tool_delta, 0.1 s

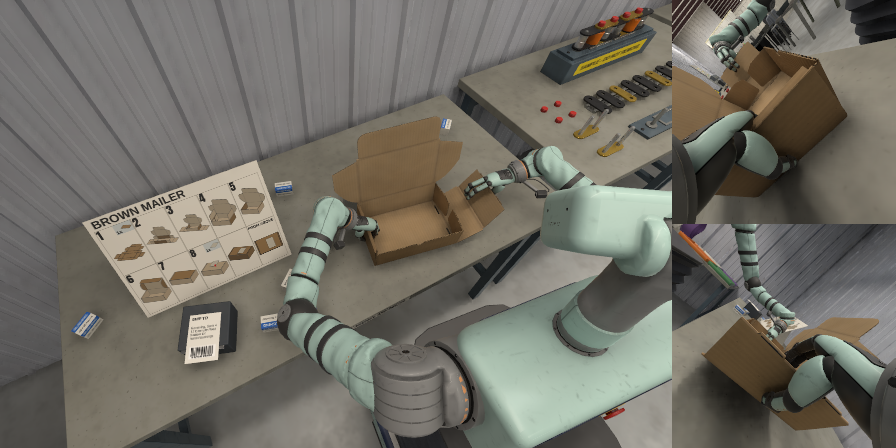R 394 790 624, -52 85 -10, -83 -53 -16, 40, tips 13 13 104, 18 66 105, 3 66 105. L 78 876 538, 8 100 2, -96 8 -28, 3, tips 11 -31 103, 15 -47 103, 5 -48 102. Base. Camera 896, -1 83 56, 100 2 0

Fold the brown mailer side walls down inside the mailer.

R502533516498504495500t500500500i500500500m500500500 L500499503501500500497t502472486i502515493m500509495 B500500500
